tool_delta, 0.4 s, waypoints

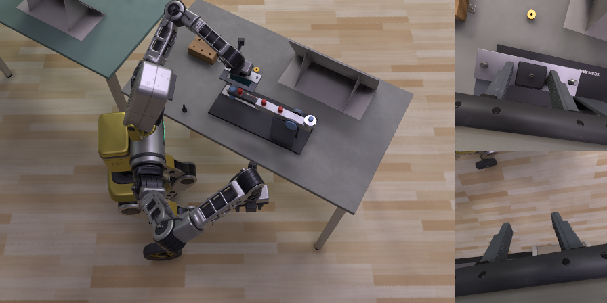R 52 1397 491, 0 100 0, 99 0 10, 59. L 47 1593 1167, 20 90 37, 88 0 -48, 52. Base. Camera 1826, -1 90 44, 100 1 0

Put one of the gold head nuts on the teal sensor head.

R500500500 L507499485500500500500 B500500500
